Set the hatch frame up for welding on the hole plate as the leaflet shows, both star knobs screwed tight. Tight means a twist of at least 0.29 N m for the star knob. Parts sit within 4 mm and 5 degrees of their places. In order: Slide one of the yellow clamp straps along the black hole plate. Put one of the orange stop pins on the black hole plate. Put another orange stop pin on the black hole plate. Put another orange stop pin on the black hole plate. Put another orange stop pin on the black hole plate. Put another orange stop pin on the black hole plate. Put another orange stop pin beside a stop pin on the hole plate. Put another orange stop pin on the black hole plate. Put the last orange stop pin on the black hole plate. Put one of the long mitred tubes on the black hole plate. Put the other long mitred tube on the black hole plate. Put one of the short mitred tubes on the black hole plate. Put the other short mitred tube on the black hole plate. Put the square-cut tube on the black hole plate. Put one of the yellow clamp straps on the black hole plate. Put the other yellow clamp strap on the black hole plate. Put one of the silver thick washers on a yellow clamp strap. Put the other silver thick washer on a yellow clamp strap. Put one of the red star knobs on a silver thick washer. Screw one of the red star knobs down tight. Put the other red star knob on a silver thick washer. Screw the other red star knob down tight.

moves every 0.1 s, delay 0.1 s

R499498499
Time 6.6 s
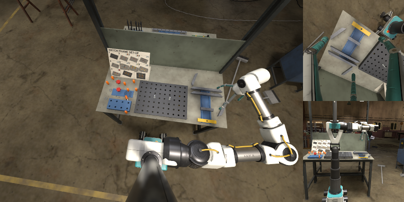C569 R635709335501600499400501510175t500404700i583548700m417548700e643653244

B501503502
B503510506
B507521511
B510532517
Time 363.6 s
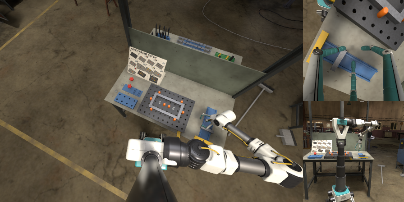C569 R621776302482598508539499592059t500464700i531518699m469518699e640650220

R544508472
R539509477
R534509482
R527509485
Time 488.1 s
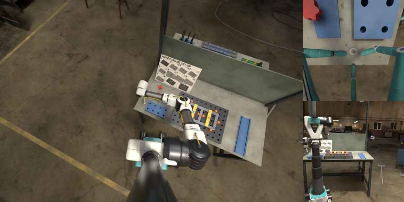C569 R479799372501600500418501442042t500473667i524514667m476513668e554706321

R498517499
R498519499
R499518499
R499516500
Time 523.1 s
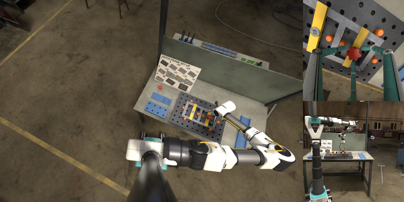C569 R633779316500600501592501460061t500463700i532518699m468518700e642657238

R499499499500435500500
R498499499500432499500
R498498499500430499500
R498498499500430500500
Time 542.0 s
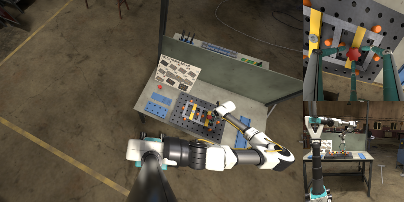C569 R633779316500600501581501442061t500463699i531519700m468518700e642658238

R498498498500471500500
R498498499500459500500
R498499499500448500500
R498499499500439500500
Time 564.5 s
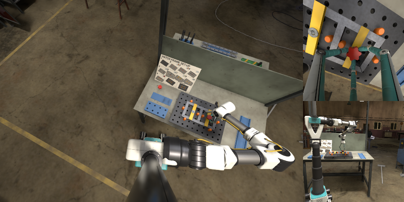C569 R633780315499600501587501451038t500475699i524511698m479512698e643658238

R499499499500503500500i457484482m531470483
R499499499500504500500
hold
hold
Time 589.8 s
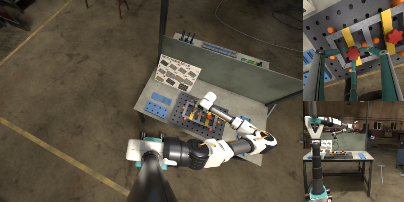C569 R600774331500600500525500403038t500474698i522513699m478513699e640669256

R498500499
R497501499499500500500
R496502499
R496502499
hold
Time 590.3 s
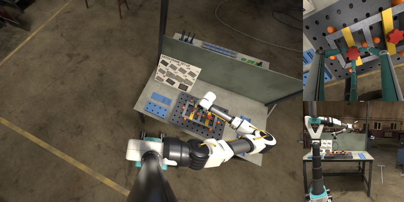C569 R599775331500600500525500403038t500474698i522513699m478513699e640670257

R498501499
hold
hold
hold
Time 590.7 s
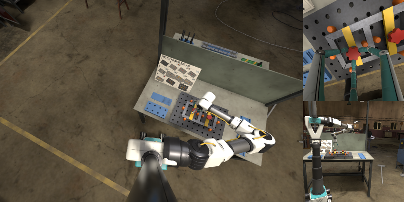C569 R599776331500600499525499403038t500474698i522513699m478513699e640670257

hold
R499499498501500499500
R499499498502500499500
R499500498
R499500498
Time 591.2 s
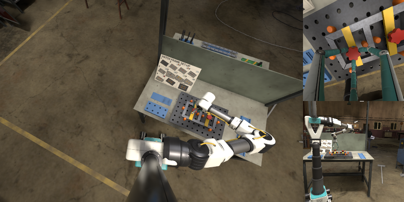C569 R599776331500600500525500403038t500474698i522513699m478513699e640670257

R499501498
hold
R499500499
R499500499
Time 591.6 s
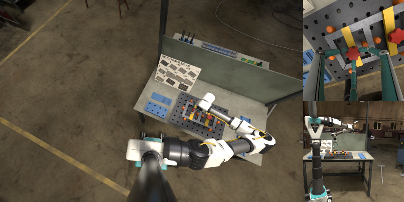C569 R599776331501600501525501403038t500474698i522513699m478513699e640670256

hold
R499500499
R499500499
R498500499t500516496i476487492m523486491
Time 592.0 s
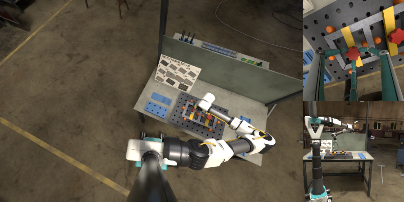C569 R599777331501600501525501403038t500474698i522513699m478513699e640670256

R498500499
R498501500
hold
R499501499
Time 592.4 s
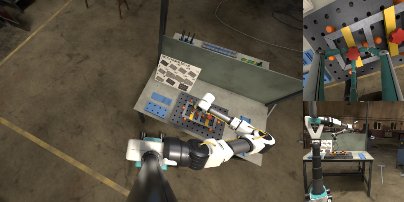C569 R599778331501600501525501403038t500474699i522513699m478513699e640671256

R499501499
R498500499
R498501499
R499499499
hold
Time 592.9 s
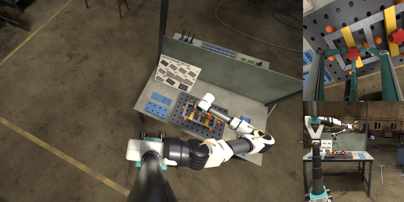C569 R599778331501600501525501403038t500474699i522513699m478513698e640671257

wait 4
R498499499
R498499499500502499500
R498499500500505499500
R498499500500510500500
R498499500501515500500
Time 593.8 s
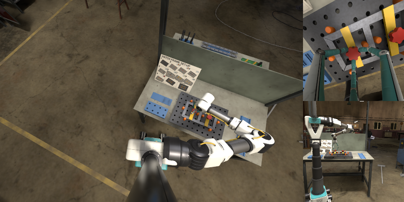C569 R599778331501600501522500402038t500474699i522512699m479513698e640671257

R498500500501522500500
R498499500501529500500
R498499500500538500500
R499499500500547500500
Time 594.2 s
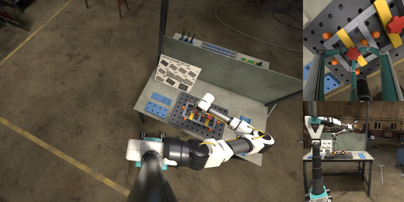C569 R599778331501600501490501400038t500474699i522512699m479513698e640672257

R499500500500553500500
R499500500501556500500
R499499500501557500500
R499499499501557500500
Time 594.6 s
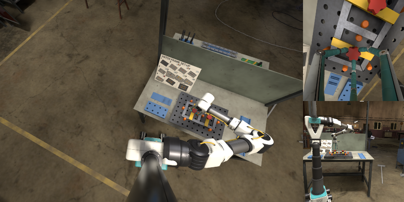C569 R599778332502600500435501424038t500474699i522512699m479513698e640673256

R499499500500557500500i475487491m521485491
R499500499500557500500
R499500499500557500500
R499499499501557500500
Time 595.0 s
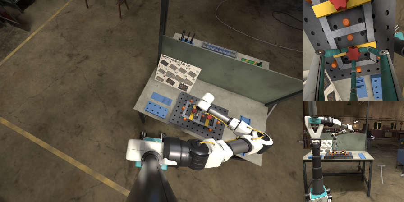C569 R599778332501600500405501470038t500474699i522512699m479513698e640673256

R499499499501557500500
R499500499501558500500
R499500499500558501500
R499500499500558501500
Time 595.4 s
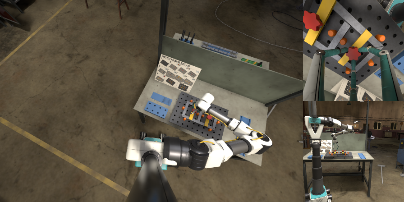C569 R599778332501600500406501534038t500474699i522512699m478513698e640674255

R499499499500557500500
R499499499500557500500
R499500499500557500500
R499500499501557500500
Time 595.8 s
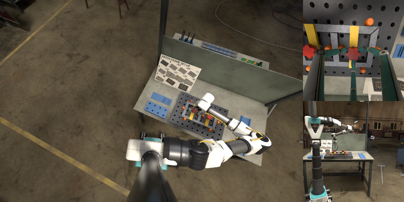C569 R600778332500600499445501584038t500474699i522513699m478513698e639675255

R499500499501557500500
R499499499501557500500
R499499499500558500500
R498499499500558500500
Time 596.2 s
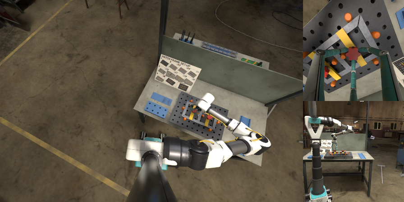C569 R600778332499600500506500600038t500474699i522513699m478513698e639676254

R498500499500558500500
R498500499501557500500
R498499499501557500500
R498499499501557500500
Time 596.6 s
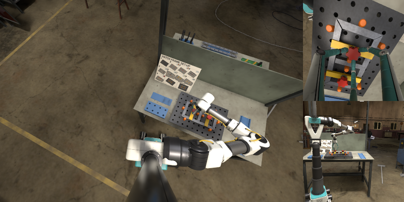C569 R600778332499600501565500576038t500474699i521513699m478513698e639678254

R498499499500557500500
R498499499500557500500
R498500499500553500500
R498500499501547500500
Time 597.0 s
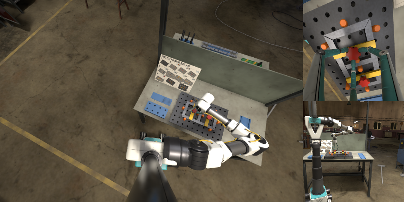C569 R600778331500600501598500522038t500474698i522513699m478513698e638679253

R498499499501538500500
R498499499500530500500
R498499499500520500500
R498499499500511500500
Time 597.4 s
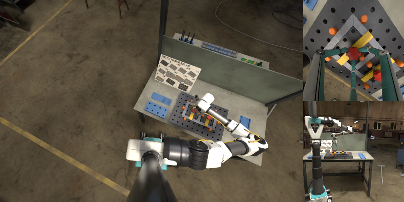C569 R600778331500600501597500477038t500474698i522513699m478513698e638680253

hold
hold
hold
Rt500514497i479488493m520487493
Rt500506498i490494497m509494497
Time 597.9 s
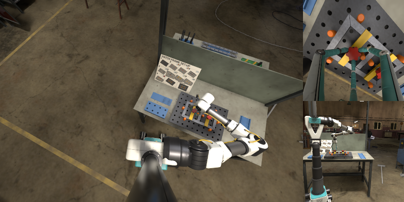C569 R600778331500600501596500473040t500473698i523513699m477514698e638680253

Rt500499500i500500501m499500500
Rt500499500i501501500m499500500
Rt500498500i501501500m499501500
Rt500498500i501500499m499501500
Rt500496500i503501500m497501500
Rt500493501i509504500m492504501
Rt500493501
Ri505503501
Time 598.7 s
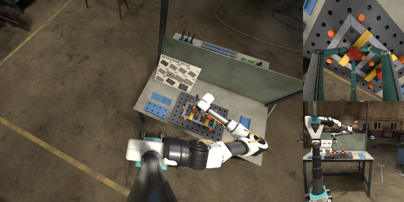C569 R599778331500600501596500473055t500466699i529517699m471517699e638681253

Rt500498500i501501500
R499499500500495500500
R499498500500487500500
R498498500500474500500
